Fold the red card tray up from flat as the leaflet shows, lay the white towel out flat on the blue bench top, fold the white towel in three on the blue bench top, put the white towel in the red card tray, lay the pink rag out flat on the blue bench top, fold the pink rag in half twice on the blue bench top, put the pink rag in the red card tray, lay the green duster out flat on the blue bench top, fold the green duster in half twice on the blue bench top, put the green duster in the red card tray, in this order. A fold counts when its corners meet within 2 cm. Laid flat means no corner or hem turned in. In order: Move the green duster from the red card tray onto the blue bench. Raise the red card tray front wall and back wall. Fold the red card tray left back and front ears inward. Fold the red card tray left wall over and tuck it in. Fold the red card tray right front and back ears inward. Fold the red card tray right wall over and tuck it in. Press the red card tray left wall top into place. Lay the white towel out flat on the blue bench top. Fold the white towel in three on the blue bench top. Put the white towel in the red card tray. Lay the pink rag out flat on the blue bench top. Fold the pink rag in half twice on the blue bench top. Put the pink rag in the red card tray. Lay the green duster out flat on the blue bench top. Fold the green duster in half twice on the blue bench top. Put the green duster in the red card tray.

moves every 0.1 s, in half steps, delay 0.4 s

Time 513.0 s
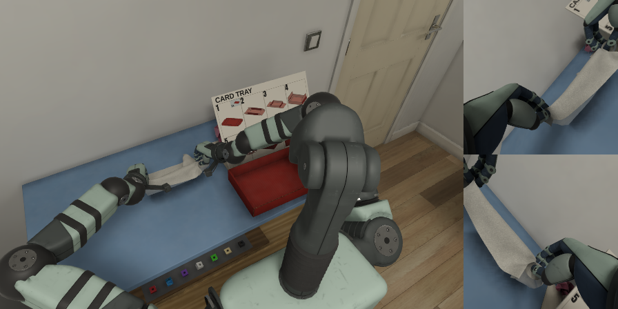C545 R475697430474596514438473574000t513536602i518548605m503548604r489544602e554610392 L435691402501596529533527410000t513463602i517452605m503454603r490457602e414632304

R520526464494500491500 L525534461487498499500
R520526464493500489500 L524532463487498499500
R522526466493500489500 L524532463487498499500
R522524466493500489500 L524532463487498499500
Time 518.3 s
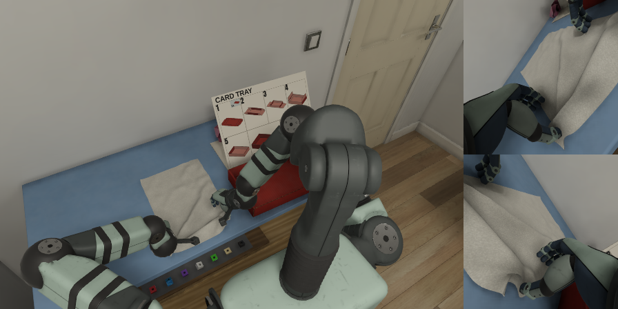C545 R491725404496600505435493576054t512501604i518568605m503568605r490569602e542618391 L450725374498600506539506408053t513497604i518432605m503431605r489431602e416641314

R513448495503492503500t500494500 L497446495505508503500
R513442495503492503500t499495501i500504501m500501501r500501500 L494442493507510502500
R511440493505492505500t500498500i500503500m500501500r500501500 L494444493507510502500
R509442494505490505500t500499500i500502500m500501500r500501500 L492442494505508503500e491486457
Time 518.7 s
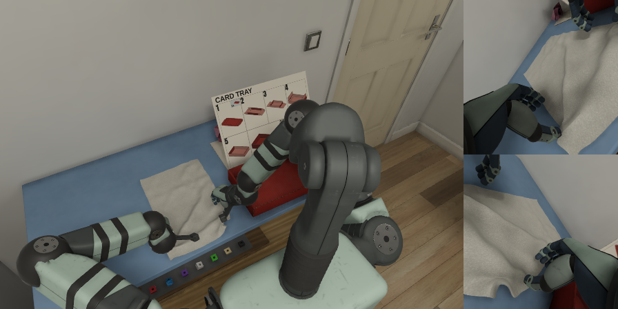C545 R492718404495600506434492575029t513520604i518560605m503563605r490564603e545612389 L450718374497600507537507408049t513493604i518431605m503431605r489431602e416637312

R509448496503490503500 L493446496505508503500
R508468498t500498500m500502500 L496466499
L500486500
hold
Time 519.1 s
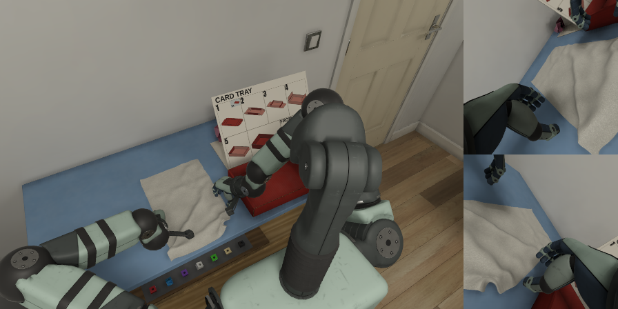C545 R494706403491599509430487570042t513512605i518567605m503567605r490567603e555602386 L448706373496599511531512406046t513490604i518431605m503431605r489431602e413632302

hold
R501500498502500501500
hold
R503498497500500500500
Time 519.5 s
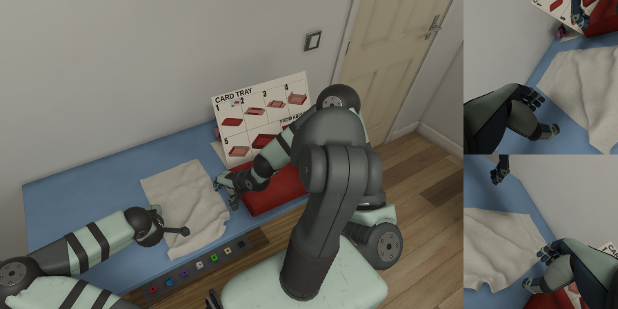C545 R494702403490599509428487568045t513510605i518568605m503568605r490569602e558600385 L447702373496599513529513405046t513490604i518431605m503431605r489431602e413631299

L503500497
hold
hold
hold
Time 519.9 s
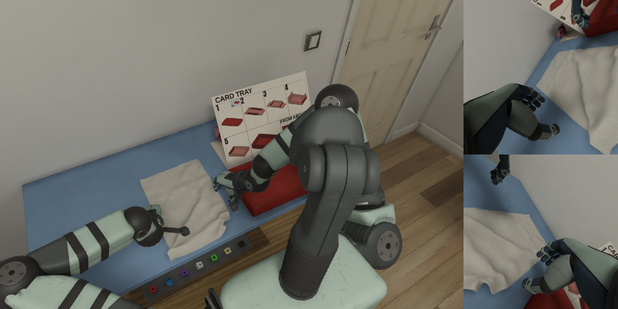C545 R494702403490599510428486568045t513510605i518568605m503569605r490569602e558600385 L447702373496599513529513405046t513490604i518431605m503431605r489431602e413631299

R497518505500502500500 L504516509500502500500
R492536510 L508532523
R489544515500502500500 L506540532498502500500
R488542517500502500500 L504540534
R487540514498502499500 L506540532500502500500
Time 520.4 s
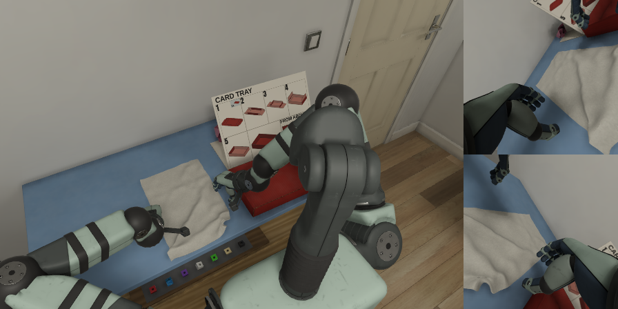C545 R494702403490599510428486568045t513510605i518568605m503569605r490569602e557601385 L447702373496599513528514405046t513490604i518431605m503431605r489431602e413632300

R486540510 L507538529500504500500
R486540510500502500500e478542520 L505540530
R487540514 L505542530500502500500
R494532510500502500500 L505534519
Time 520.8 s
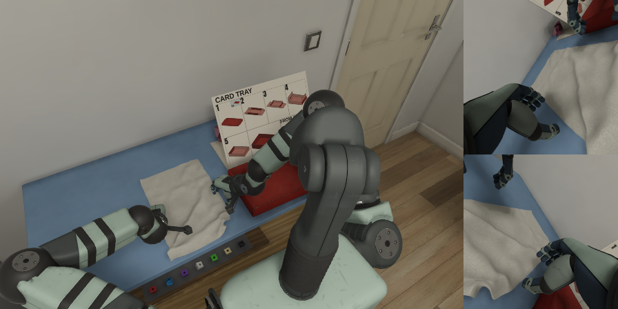C545 R491712407491599510429487569045t513510605i518568605m503569605r490569602e551609389 L448711380496599512527512405046t513490604i518431605m503431605r489431602e414636307

R500522502 L501522506
R503518497 L501514498
R501516498 L501514496
R501516498 L500516498
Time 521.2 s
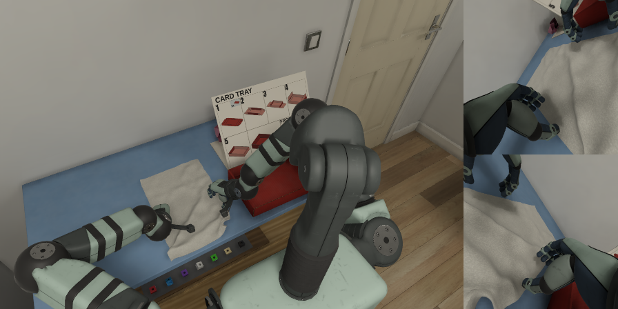C545 R488721410492599509430488570045t513510605i518568605m503569605r490569602e547617393 L449721387496599511525512404046t513490604i518431605m503431605r489431602e415642313

R501514498 L502516500
R507510488 L508510490
R515508476 L513506478e496514491
R517506469 L516506473t501501501
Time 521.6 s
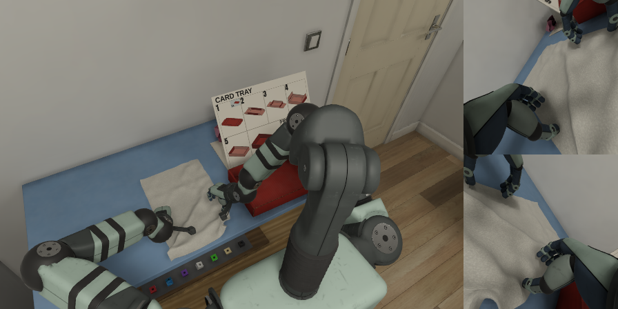C545 R488725410492599509430488571045t513510605i518568605m503569605r490569602e545620394 L449725387496599511525512404046t513490604i518431605m503431605r489431602e415644313

R517506469t501495500 L517506471t501503501
R519506468t502494500 L517506469t501505501
R521504470t502493500 L517506469t501507501
R519504470t502492501 L515506469t501509501
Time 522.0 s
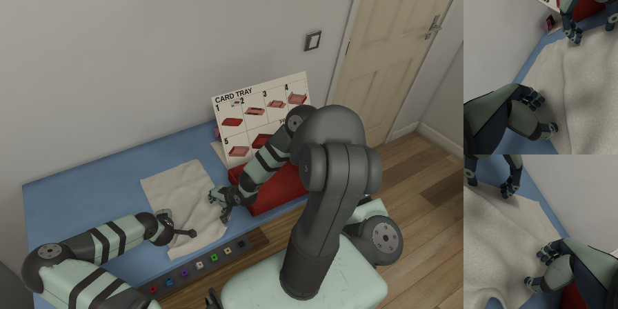C545 R489726407492599509430488571041t512514604i518568605m503569605r490569602e545620393 L450726385496599512525512404042t512487604i518431605m503431605r489431602e415645312

R519502470t501492501 L515506469t501510501
R519502468t501492501 L515506469t502510501
R519502470t501493500 L517506469t502511500
R517504471t501494500 L518506467
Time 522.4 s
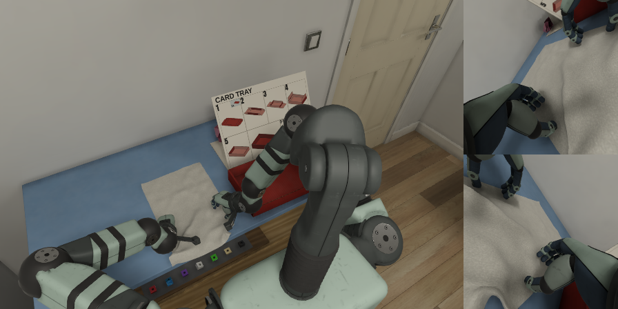C545 R493726401492599509430488571042t513513604i518568605m503569605r490569602e544619392 L453726379496599512525512404040t512485604i518431605m503431605r489431602e414645311

R515504471 L519506468t502510500
R515504471 L517506469t501509500
R516506473 L515504471
R512506481 L512504481
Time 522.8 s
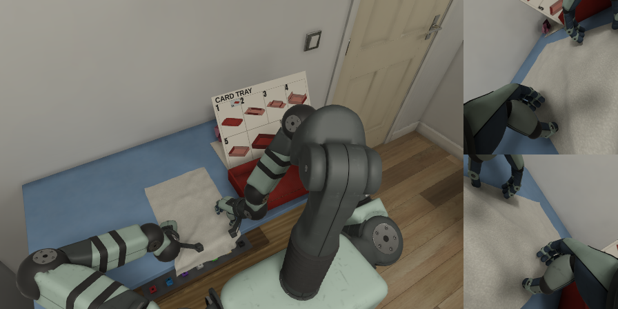C545 R496725395492599509430488571046t513509604i518568605m503569605r490569602e542618391 L456725374496599512525512404044t513488604i518431605m503431605r489431602e414645310

Rt501496500 Lt501506500
Lt501504500
hold
Rt501496501 Lt501503500
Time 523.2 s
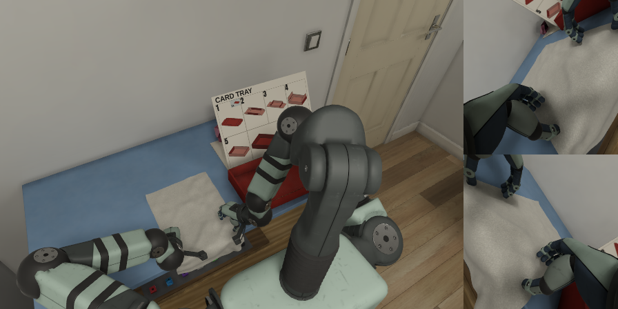C545 R499726390492599509430488571046t513509604i518568605m503569605r490569602e539618389 L459725368497599512525512404048t513493604i518431605m503431605r489431602e414644311

Lt501502500
hold
Rt501497500 Lt501501500
hold
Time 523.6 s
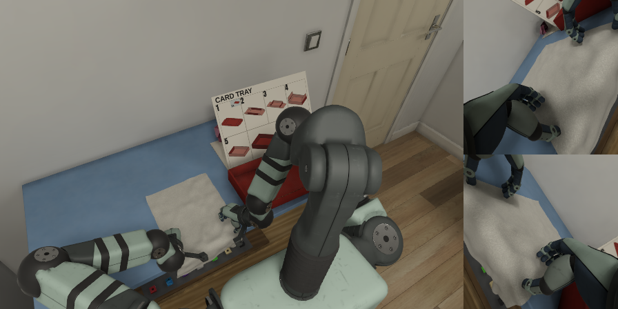C545 R499726390492599509430488571046t513509604i518568605m503569605r490569602e539618389 L459725368497599511525512404049t513493604i518431605m503431605r489431602e414644311

Lt501500501
hold
Lt500500501
Lt500499500
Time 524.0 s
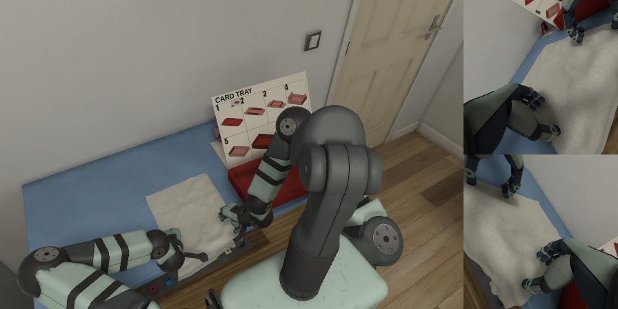C545 R499725390492599509430488571046t512510605i518568605m503569605r490569602e539618389 L459725368497599511525512404048t513492604i518431605m503431605r489431602e414644311

hold
hold
Lt501499500
hold
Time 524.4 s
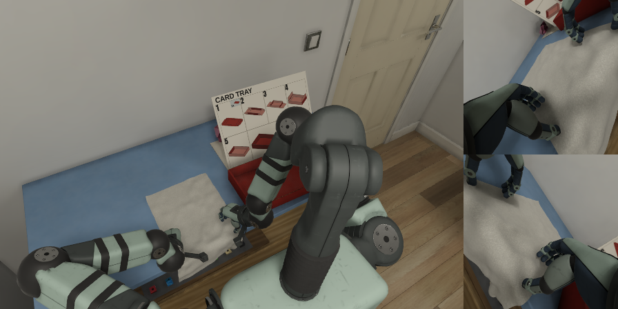C545 R499725390492599509430488571046t512510605i518568605m503569605r490569602e539618389 L459725368497599511525512404048t513492605i518431605m503431605r489431602e414644311

Lt501498500
hold
hold
Lt500498500
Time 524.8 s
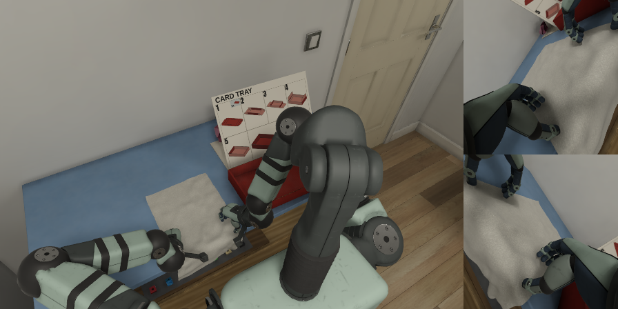C545 R499726390492599509430488571046t512510605i518568605m503569605r490569602e539618389 L459725368497599511525512404047t513491605i518431605m503431605r489431602e414644311

Lt500497500
L504504499
hold
hold
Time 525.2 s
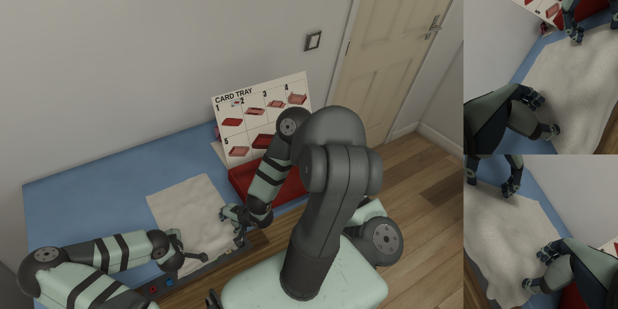C545 R499725390492599509430488571046t512510605i518568605m503569605r490569602e539618389 L459725368497599511525512404047t513491605i518431605m503431605r489431602e414644311

Rt502497500 Lt501497500
hold
hold
Lt501497500
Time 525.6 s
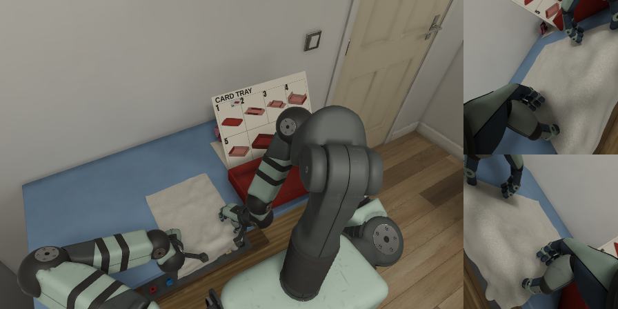C545 R499725390492599509430488571046t512510605i518568605m503569605r490569602e539618389 L459725368497599511525512404047t512491604i518431605m503431605r489431602e414644311

hold
hold
R502484500 L504482499
R499464504 L500462502
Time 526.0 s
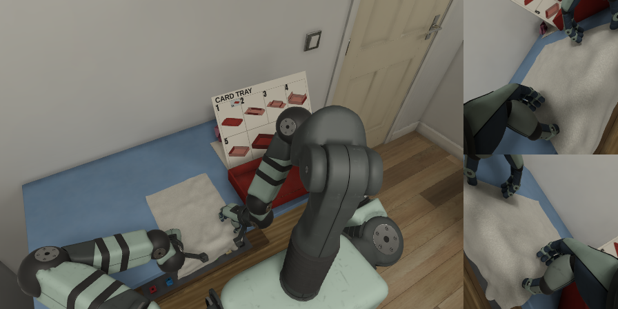C545 R499726390492599509430488571046t513510604i518568605m503569605r490569602e539618389 L459725368497599511525512404046t512490604i518431605m503431605r489431602e414644311

R491458521t499500500e536470503 L491456521t501500500
R482462535t499502500 L481462540500500500500t500502500
R476466545 L477466549e497490486
R476470551t499502500 L475470550
R470482559500502502500 L471482557502498500500
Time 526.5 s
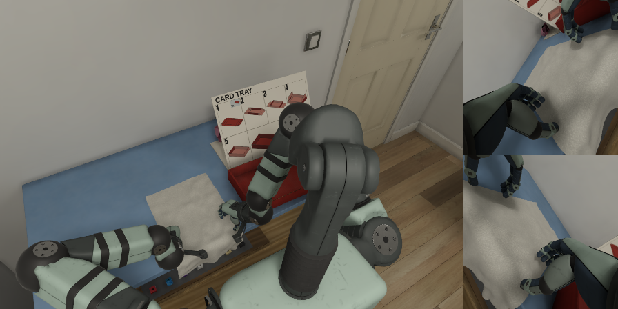C545 R498720392492599509430488571048t514508605i518568605m503569605r490569602e543613388 L458720370497599511525512404044t513488604i518431605m503431605r489431602e415639312

R463494567500504502500 L468492568502494500500
R462500571502504501500 L466502570500492502500
R464500569502504501500 L466504570502494501500
R464500569500504502500 L464504569502494500500
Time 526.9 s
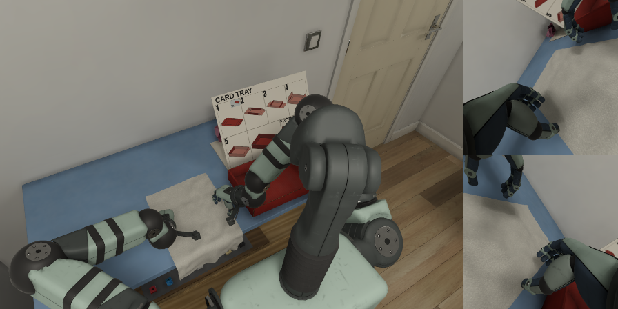C545 R492714403492599509431488571046t513509605i518568605m503569605r490569602e550610390 L452714381497599512526512404045t513489604i518431605m503431605r489431602e415637310

R463500567500504502500 L460502564502492500500e513514528
R461500567502506501500 L459498566502492501500
R464508569 L459500568502494501500
R467528564 L465524565
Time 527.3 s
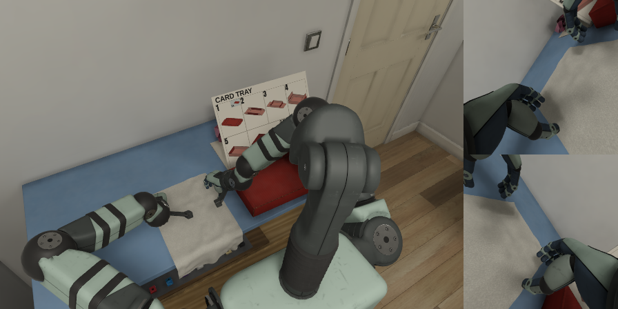C545 R483714419491599510433487573046t513510605i518568605m503569605r490569602e549615393 L444715397496599512531512406045t513490604i518431605m503431605r489431602e418638317

R473548556 L470548555
R485542533 L481542532
R498528509 L494526510
R503516497 L501518496
